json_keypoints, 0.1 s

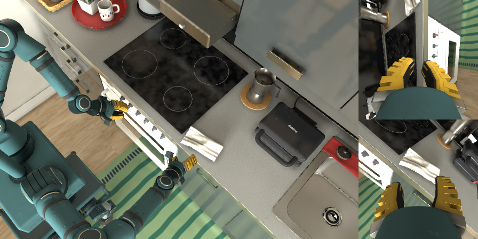R 523 -446 988, 82 22 -53, 52 -65 55, 61. L 478 -119 1027, 67 -38 -64, -64 16 -75, 18. Camera 170 -710 2226, 34 30 -89, 71 -71 3
{"right": {"points": [424.9, -472.4, 1051.1, 502.0, -419.9, 965.4, 544.7, -472.9, 1009.9]}, "left": {"points": [398.2, -73.3, 1104.7, 466.1, -115.6, 1013.2, 490.0, -121.8, 1041.6]}}

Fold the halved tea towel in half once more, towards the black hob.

{"right": {"points": [436.8, -453.4, 1037.5, 511.5, -410.7, 944.8, 557.1, -448.3, 998.9]}, "left": {"points": [398.1, -73.2, 1104.7, 466.5, -115.6, 1013.9, 489.4, -121.6, 1041.0]}}
